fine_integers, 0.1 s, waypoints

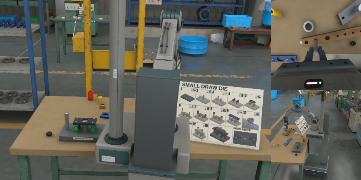R 623 -25 136, 0 0 -100, 4 -100 0, 19. Base. Camera -1068 -55 809, 92 13 -37, 15 -99 3
62288,-2497,13641,-31397,-591,1,1931,0,0,0

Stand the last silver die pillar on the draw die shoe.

58810,987,14605,-31331,-2021,-6,31,17,6,2
